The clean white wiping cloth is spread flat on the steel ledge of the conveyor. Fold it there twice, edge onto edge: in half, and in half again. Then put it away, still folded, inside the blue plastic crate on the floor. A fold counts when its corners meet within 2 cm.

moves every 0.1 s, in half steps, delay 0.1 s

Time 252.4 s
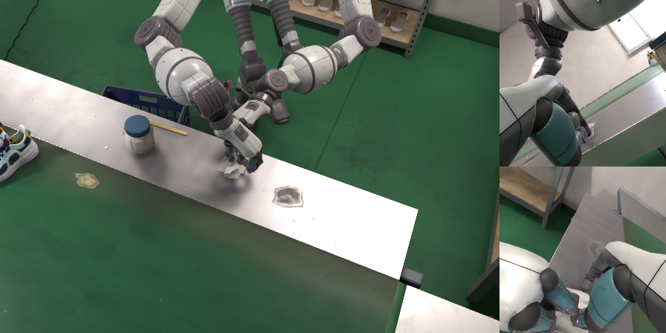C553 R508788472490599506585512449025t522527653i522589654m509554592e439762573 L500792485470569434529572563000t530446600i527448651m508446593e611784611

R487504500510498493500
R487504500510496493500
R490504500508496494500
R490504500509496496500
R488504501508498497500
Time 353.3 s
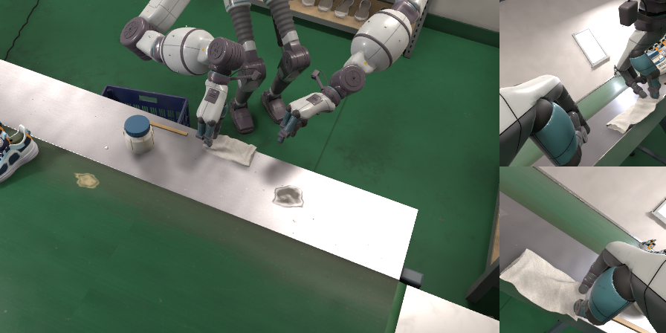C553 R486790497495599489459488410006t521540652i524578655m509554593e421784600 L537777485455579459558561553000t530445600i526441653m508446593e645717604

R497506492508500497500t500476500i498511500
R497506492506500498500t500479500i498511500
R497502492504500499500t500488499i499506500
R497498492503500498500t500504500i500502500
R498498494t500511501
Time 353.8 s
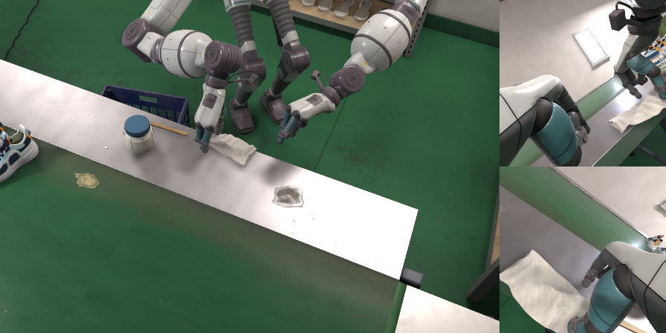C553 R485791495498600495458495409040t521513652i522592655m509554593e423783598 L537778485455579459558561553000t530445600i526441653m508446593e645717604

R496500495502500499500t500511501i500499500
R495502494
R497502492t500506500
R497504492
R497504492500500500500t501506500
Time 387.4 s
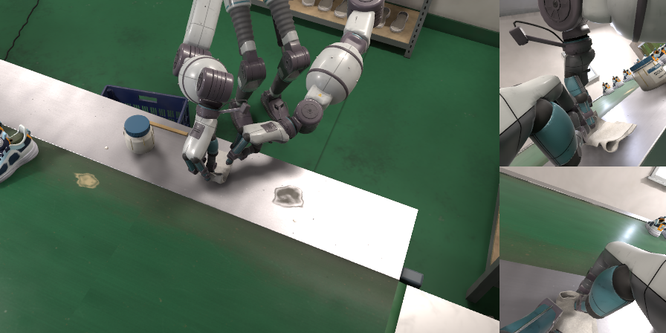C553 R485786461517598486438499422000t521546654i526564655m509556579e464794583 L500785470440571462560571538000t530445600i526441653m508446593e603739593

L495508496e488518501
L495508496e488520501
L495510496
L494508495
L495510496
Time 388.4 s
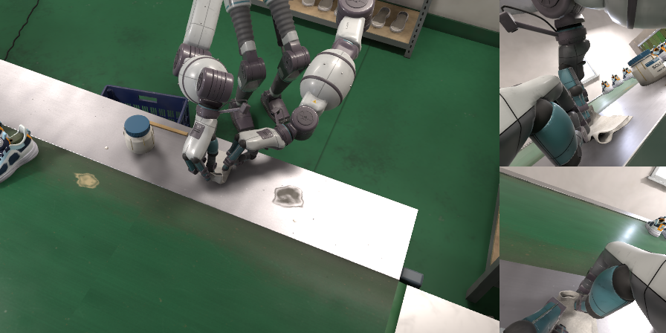C553 R485786460517598486438499422000t521546654i526564655m509556579e464794583 L498791469440570462559571538000t530445600i526441653m508446593e596745594

L500508500
L502506499
L500508500
L500508500
L500500500
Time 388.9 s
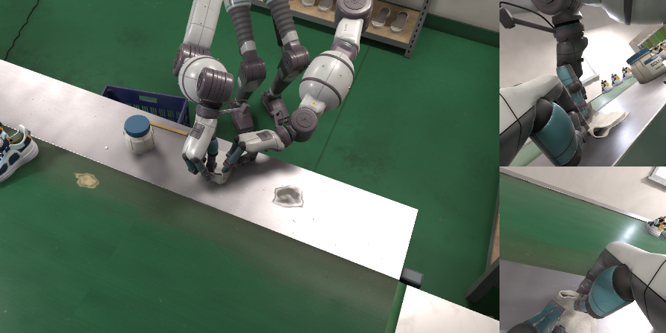C553 R485786461517598486438499422000t521546654i526564655m509556579e464794583 L498792469440570461559571538000t530445600i526440654m508446593e595746594

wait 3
L500500500
hold
hold
L500502500
hold
hold
R501490504500498500500 Li500502499
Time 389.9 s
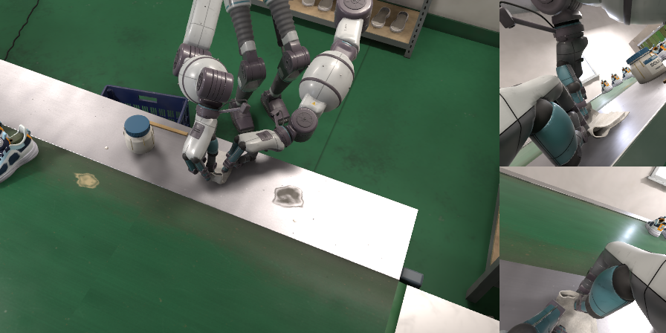C553 R485786461517598486438499422000t521546654i526564655m509556579e464794583 L498792469440570461559571538000t530445600i526440654m508446593e595746594

R503480510497496500500
R505476514494496499500 L500502500
R506478515494496499500
R506480518494494502500 Li500503499
R508480521492492503500
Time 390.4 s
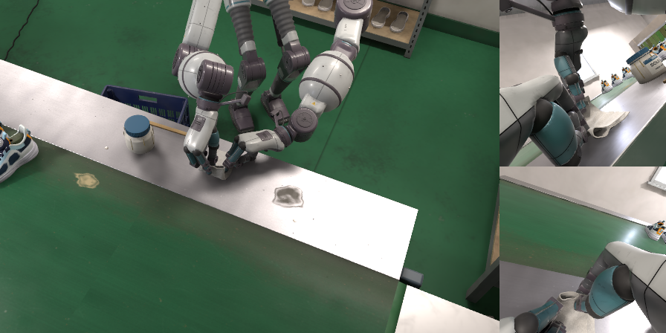C553 R486781464517597483440496420000t521546654i526564655m509556579e462796585 L498792469440570461559571538000t530445600i526441653m508446593e595746594

R511484524490494503500
R511490524488494504500 Li500501499
R512496526488494507500
R511498524488496507500 Li501503499
R508498514 Li501506498
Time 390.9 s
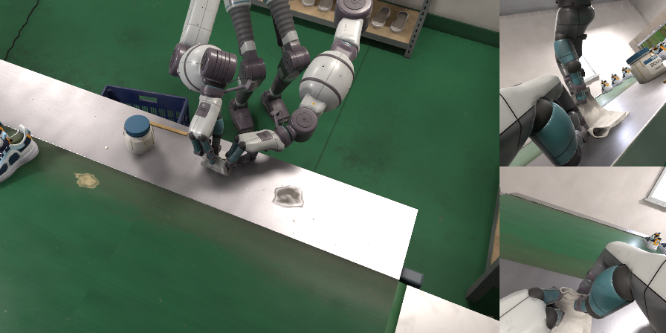C553 R488778470514596474445486417000t521546654i526564655m509556579e459800590 L498792469440570461559571538000t530445600i526441653m508446593e595746594

Li501508497
Li501507497
Li501507497
Li501507497
Li501508497
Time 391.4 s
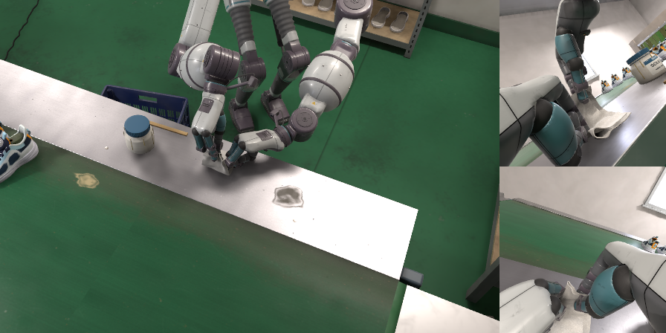C553 R489777471513595471446482418000t521546654i526564655m509556579e458802592 L498792469440570461559571538000t530445600i527445652m508446593e595746594

hold
Li502508497
Li501507497
Li501505497
hold
Li501506497
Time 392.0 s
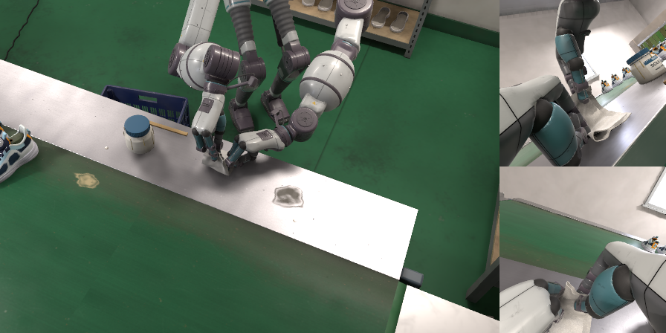C553 R489777471513595471446483418000t521546654i526564655m509556579e458802592 L498792469440570462559571538000t530447600i526443652m508446593e595746594

L510498500i501506497
L524486502500502503500i501505497
L548474501
L571470501500500500500i500501500
L583468507502498499500i499499501e589482508
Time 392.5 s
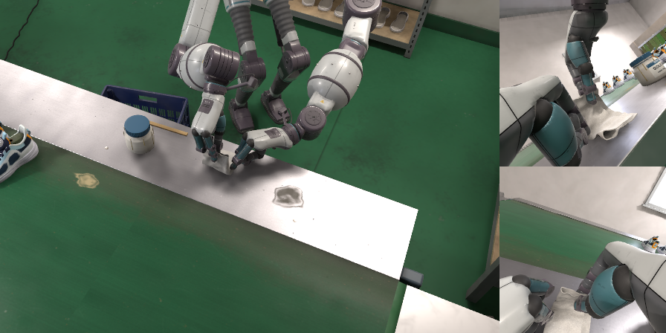C553 R489777471513595471446483418000t521546654i526564655m509556579e458802592 L505788469439569462559572537000t530448601i527444652m508446593e602745594

L582464516502498496500e597478512
R505504506497500502500 L578462521504498495500i500498501e596466518
R508506517494500505500 L578464527504496495500e594456519
R511508524491500504500 L578470534504496495500e594456524
R511508524489500506500 L579476538505496496500i500501500
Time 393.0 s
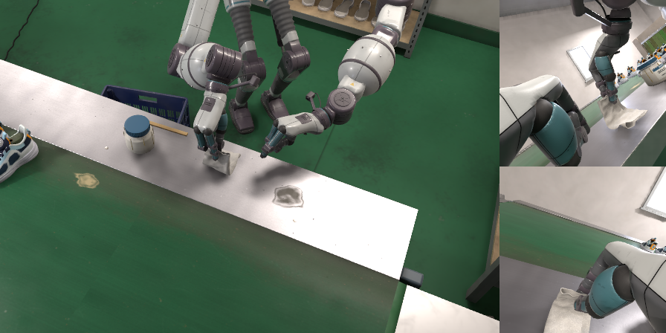C553 R490778474511594468446479418000t521546654i526564655m509556579e458803594 L527779475444573461560569541000t530445600i526440654m508446593e628736598

R512512523486500508500 L572482539503496498500i500501500
R510516523483500508500 L563488537503496498500i499500500
R510516520483500508500 L540492527
R508516517483500508500 L516496511502500499500
R506514511488500507500 L501502502i500501500
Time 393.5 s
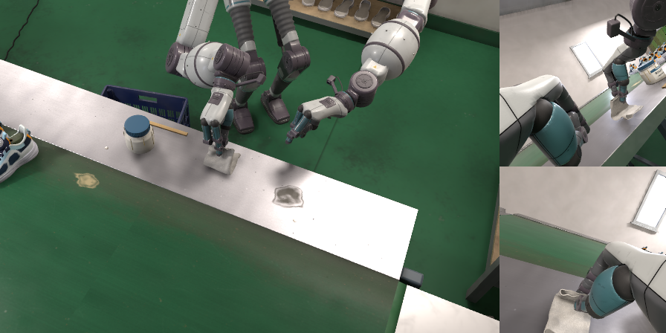C553 R493781480504588454449462423000t521546654i526564655m509556579e454811605 L543775484447575460560566545000t530445600i526439654m508446593e649729607

hold
hold
R500498500
Li500501500
hold
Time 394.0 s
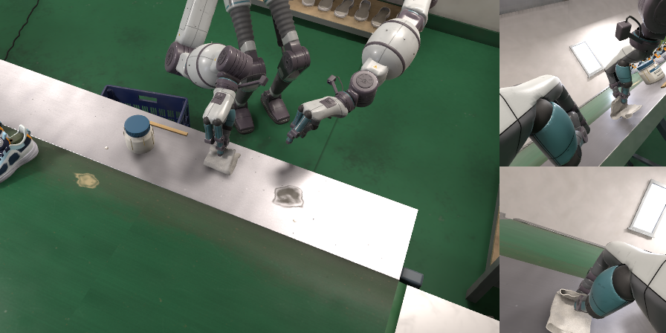C553 R493782480503587451449460424000t521546654i526564655m509556579e454812607 L543776484447575461560566545000t530445600i526440654m508446593e649728606

R501502502497500500500 L502500499i500501500
R505506506491500504500
R507510512483500510500
R509512516478500511500e480518540
R509512516477500512500
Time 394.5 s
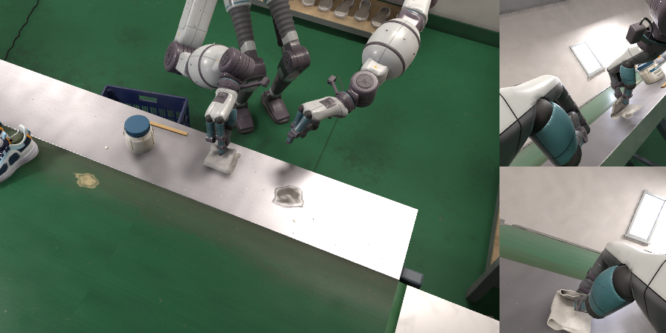C553 R494784482499582442452449429000t521546654i526564655m509556579e451815613 L543776483447575461560566545000t530445600i526441653m508446593e649728606

R508512514478502514500
R510514513478502514500
R510514510478502514500
R506516508478504511500
R504520505480502510500
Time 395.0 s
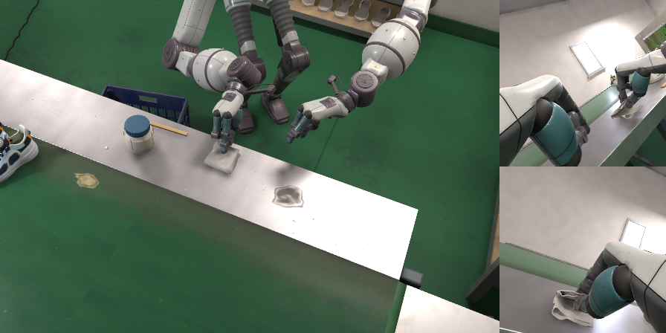C553 R496786484488567427458430442000t521546654i526564655m509556579e450820622 L543776483447575461560566545000t530445600i526441653m508446593e649728606

R502520499483500510500
R499512498489500506500
R500504500e495500504
hold
hold
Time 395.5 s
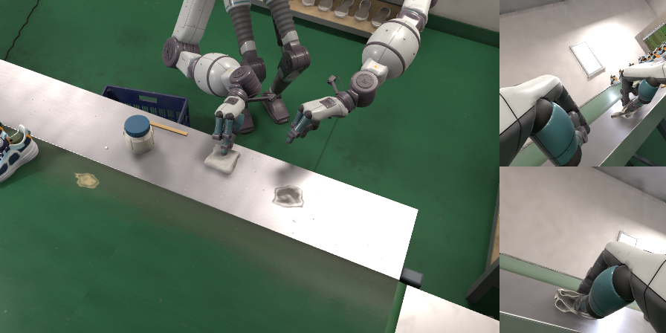C553 R496788484485560422461424449000t521546654i526564655m509556579e449822626 L544776483447575461560566545000t530445600i526441653m508446593e649728606

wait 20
R500498500t501516495i501485495
R500496500t501510496i500492497m500499503
R500494500t501500498i498508501m500498509
R500494500t500495499i498513500m500499509
R500494500t501495499i499510499m500500508
R500496500i499511499m500500506
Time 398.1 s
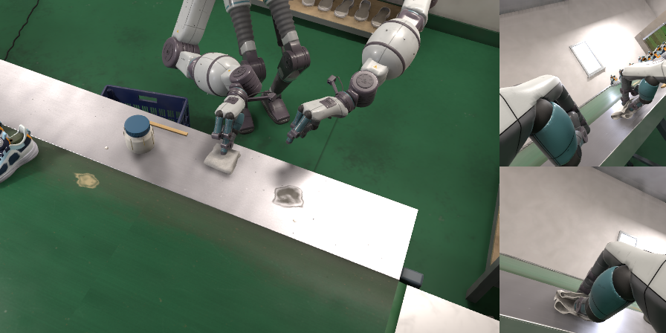C553 R496787484485560422461424449000t521544653i524568656m509554587e449821625 L543776483447575461560566545000t530445600i526441653m508446593e649728606

R501496502t500498500i499506500m500500503
R502498503i499503501m500500502
R504500509
R506500515
R509500518
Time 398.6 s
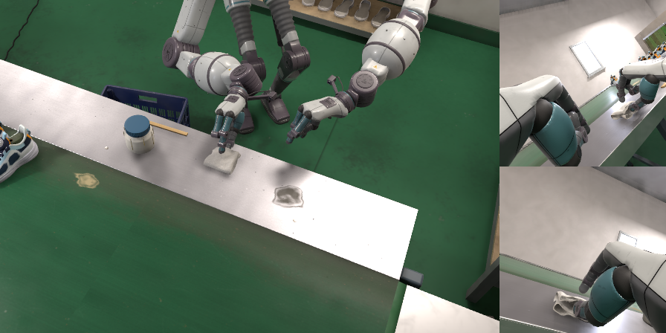C553 R496787485485560422461424449006t521539653i523577655m509554592e449822626 L543776483447575461560566545000t530445600i526441653m508446593e649728606

R511500522
R511500524
R512498526e498504511
R513498528
R512496526
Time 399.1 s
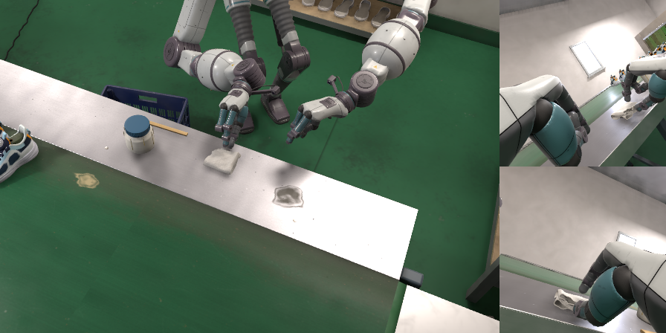C553 R499786492485560422461424449006t521539653i523577655m509554593e450823630 L543776483447575461560566545000t530445600i526441653m508446593e649728606

R506498515
hold
R500500500
hold
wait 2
R498488494512502499500t500497500i499503500
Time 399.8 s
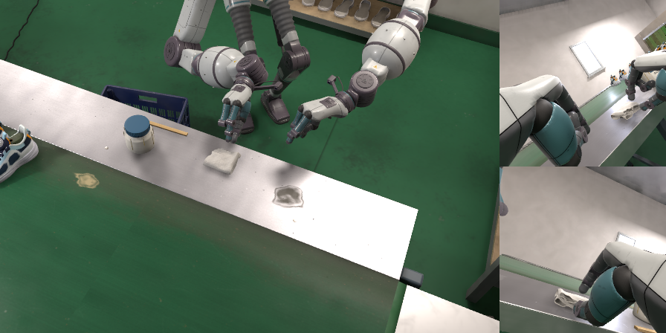C553 R501786495485560422461424449006t521539653i523577655m509554593e450824631 L544776483447575461560566545000t530445600i526441653m508446593e649728606

R496478488526502498500
R496472485533500497500i500503500
R495474484535500496500e517472430
R493480480536500495500e520468427
R493486478536500495500e525468431
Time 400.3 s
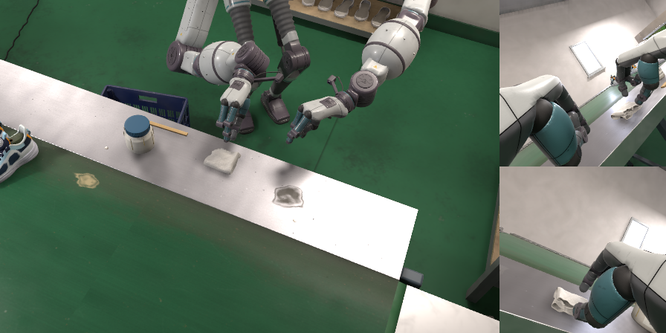C553 R500781492486578439459440432011t521536653i523580655m509554593e454820618 L543776483447575461560566545000t530445600i526441653m508446593e649728606

R492490476536500495500e528466434
R489494476537500492500e527464437
R488496474537498492500
R487496472535498493500
R487496470534498492500
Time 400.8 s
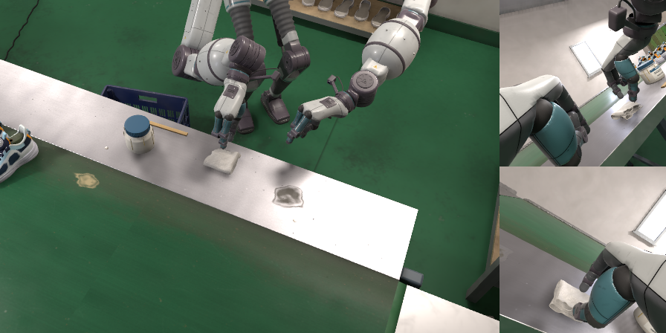C553 R497780487491595469457469415011t521536653i523580655m509554593e461810601 L543776483447575461560566545000t530445600i526441653m508446593e649728607

R486496468534496492500
R484496469531496491500
R485498474527496492500
R492498486
R498498497503500498500
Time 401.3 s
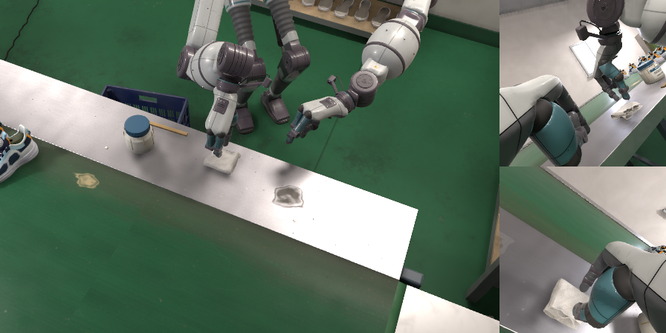C553 R494780480498600497459497409011t521536653i523580655m509554593e467798586 L543776483447575461560566545000t530445600i526441653m508446593e649728607

hold
hold
hold
R499504498498500501500
R499508498497500502500
R499512498495500504500
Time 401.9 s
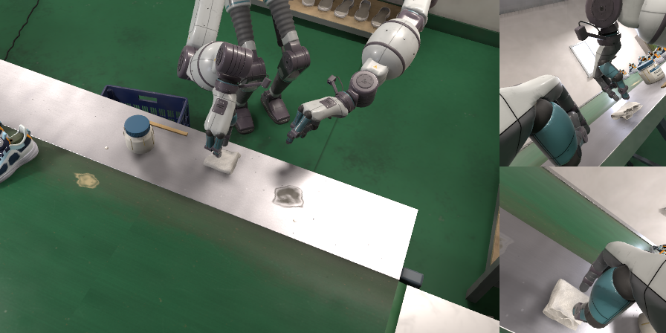C553 R494780480498600497459496409011t521536653i523580655m509554593e467799586 L543776483447575461560566545000t530445600i526441653m508446593e649728607

R500512497
R500510497497500500500
R500510500
R498512501
R500512500
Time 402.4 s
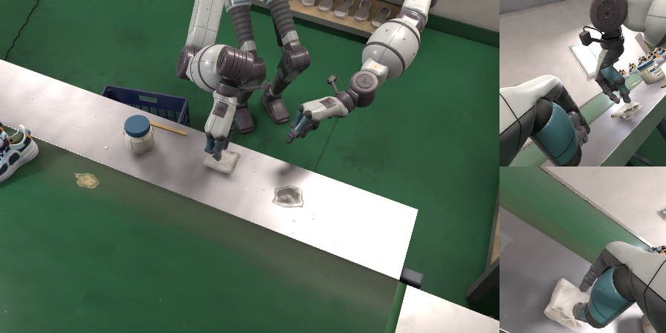C553 R494783479498600494459494409011t521536653i523580655m509554593e466801588 L543776483447575461560566545000t530445600i526441653m508446593e649728607

R500512500
R500512500
R500510500
R500510500
R500510500
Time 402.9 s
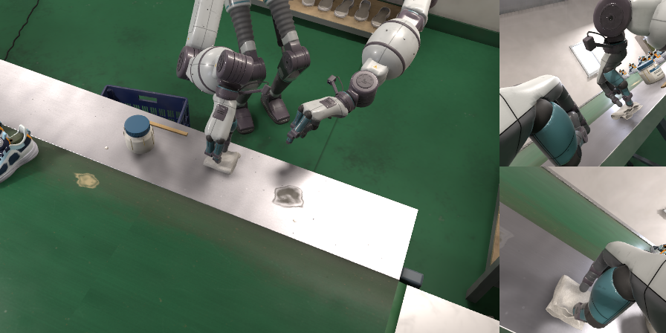C553 R494786479498600494459494409011t521536653i523580655m509554593e466802590 L543776483447575461560566545000t530445600i526441653m508446593e649728607

R500510500
R500512500
R500512500
R500512500
R500512500
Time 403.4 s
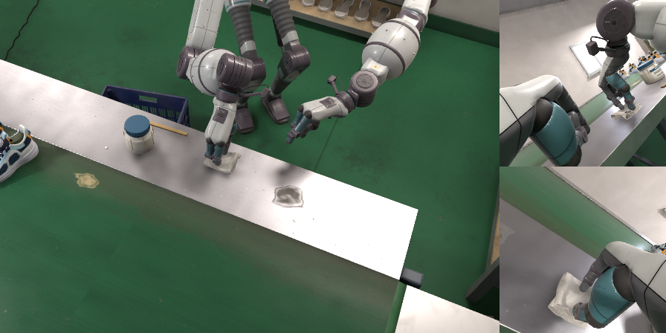C553 R494789479498600494459494409011t521536653i523580655m509554593e466804591 L543776483447575461560566545000t530445600i526441653m508446593e649728607

R500500500
hold
hold
hold
Rt501499500
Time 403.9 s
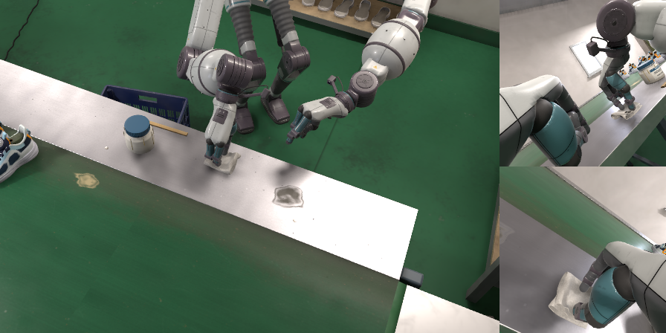C553 R494789479498600494459494409011t521536653i523580655m509554593e466804591 L543776483447575461560566545000t530445600i526441653m508446593e649728607

hold
hold
R500502500
R500504500
R500506500
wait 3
R501506502504500499500t501498501
R504506505506500498500
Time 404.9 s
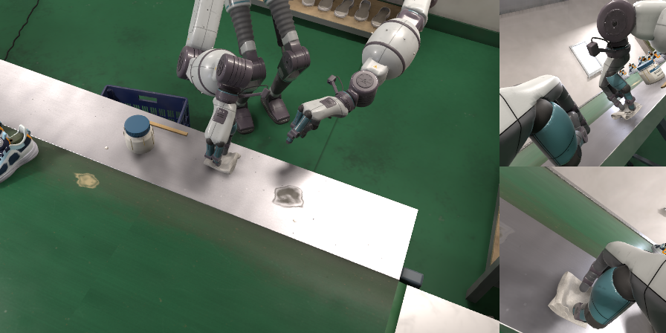C553 R493789480498600495459494409010t521536653i523580655m509554593e466803591 L544775483447575461560566545000t530445600i526441653m508446593e649728606

R506504508506500498500
R508504514506500498500t500497501
R509504518506500498500
R510504523506500498500
R511504524
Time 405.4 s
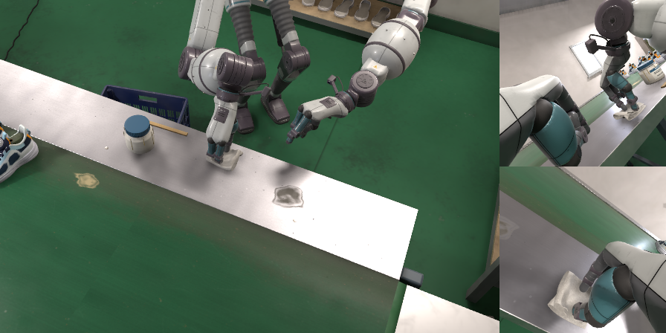C553 R495790483500600500459500409011t522536653i523580655m509554593e467804591 L543776483447575461560566545000t530445600i526441653m508446593e649728607

R512504523
R514504525t499499500
R511504524
R510504523i499500499
R510504520
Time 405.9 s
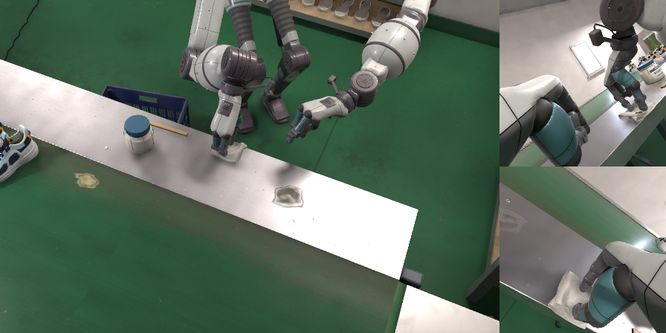C553 R498790490500600501459501409012t521535654i523580655m509554593e468807594 L543775483447575461560566545000t530445600i526441653m508446593e649728606

R510504517t500499500
R508504514
R504504509t500501500
R502504506t500503499i499502500
Rt501506499i500498500m500500499
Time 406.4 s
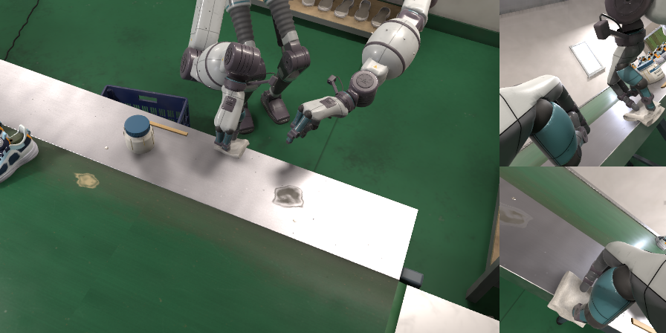C553 R500790494500600501459501409012t521534654i523580654m509554593e468808595 L543775483447575461560566545000t530445600i526441653m508446593e649728606

Rt501508498i501495499m500499496
Rt501509498i501492499
Ri501495499m500500496
R502502499t500502500i500499500m500500496
Rt500499501i500501501m500500496
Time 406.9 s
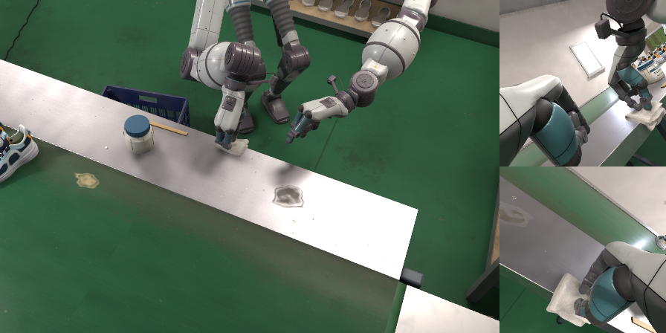C553 R500790494500600501459501409000t522545651i524574653m509554588e468808595 L543776483447575461560566545000t530445600i526441653m508446593e649728606

Rt499497501i499503501m500500496
Rm500501497
Rm500501500
Rm500500503
Rt500499501i500503501m500500504
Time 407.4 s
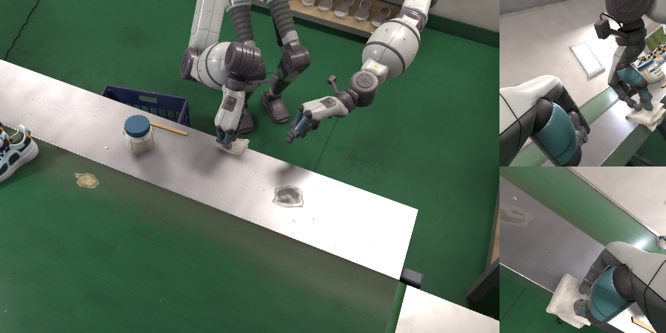C553 R500790494500600501459501409002t522542652i524575654m509554585e468808595 L544775483447575461560566545000t530445600i526441653m508446593e649728607

Rm500500504
Rm500500503 L484502502500504500500
Rm500500503 L458506504498512501500
Ri499502501 L436512505500516503500
L429516506500518503500
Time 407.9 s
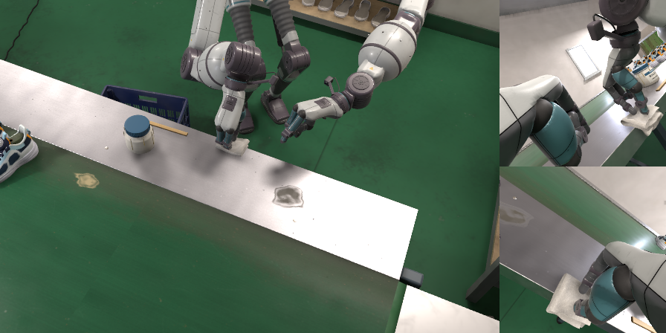C553 R500790494500600501459501409003t521541653i524576654m509554590e468808595 L537776484444574463562567541000t530445600i526441653m508446593e646729605

Rm500500501 L429518506498518501500
L429522506498518501500
L428524504500516503500
Rm500500501 L428530504500516500500
L437530503500514500500
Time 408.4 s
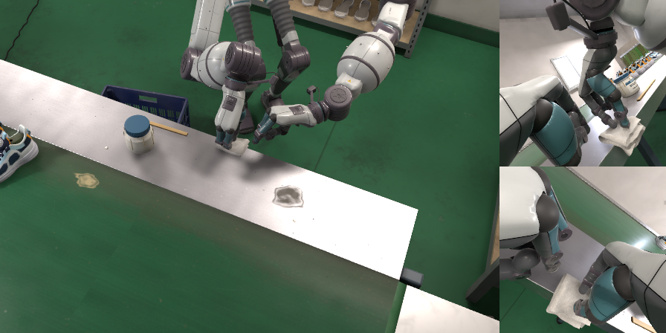C553 R500790494500600501459501409003t521541653i524575654m509554591e468808595 L516782487437573474568568528000t530445600i526441653m508446593e626736598

L448526501500510500500e444532489
L467518500500506500500e465528497
L487508500
hold
hold
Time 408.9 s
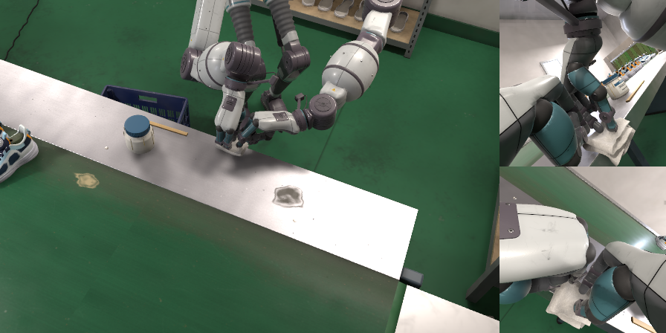C553 R500790494500600501459501409003t521541653i524575654m509554591e468808595 L508786487436573477569568525000t530445600i526441653m508446593e618741596

hold
hold
L499502498
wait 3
L502502499
hold
L499502498
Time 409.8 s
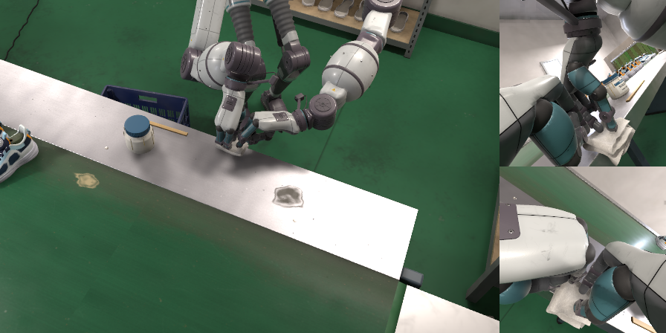C553 R500790494500600501459501409003t521541653i524575654m509554591e468808595 L508786487436573477569568525000t530445600i526441653m508446593e618741596

L499502498
hold
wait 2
L499502498
hold
L500502500
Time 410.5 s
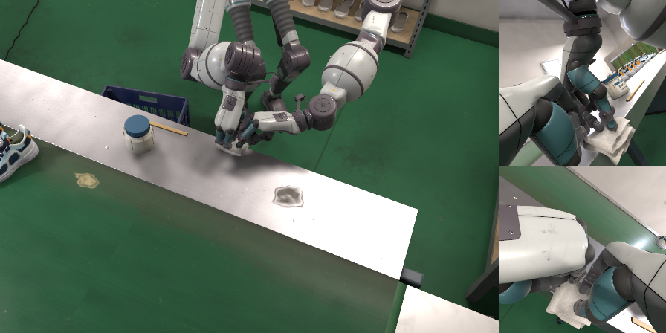C553 R500790494500600501459501409003t521541653i524575654m509554591e468808595 L508787487436573477569568525000t530445600i526441653m508446593e617741596

hold
hold
L499504498
L497508500
L496510501e497516502
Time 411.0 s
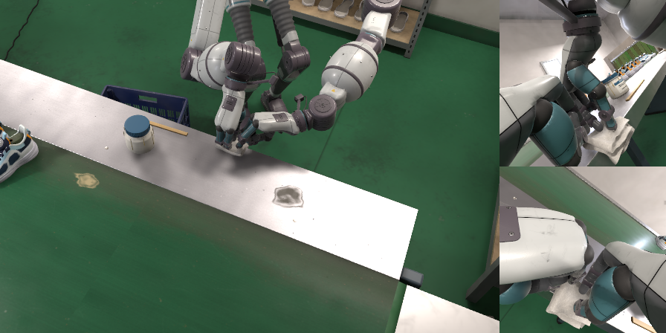C553 R500790494500600501459501409003t521541653i524575654m509554591e468808595 L507788487436573477569568525000t530445600i526441653m508446593e617742596

L497510500e498520504
L497510500e497516502
L497512500
L497512500
L500512500
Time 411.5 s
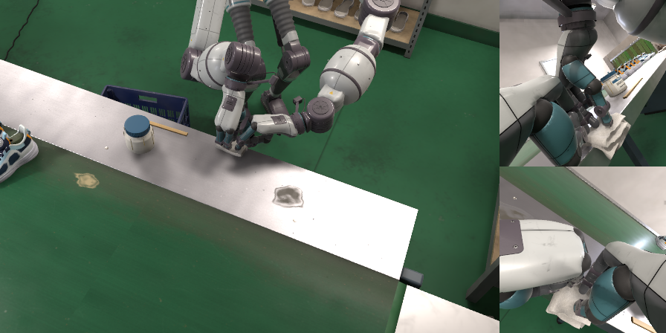C553 R500790494500600501459501409003t521541653i524575654m509554591e468808595 L507790487436573477569568525000t530445600i526441653m508446593e616746597

L500510500
L500510500
L499510498
R500500500 L500500500
hold
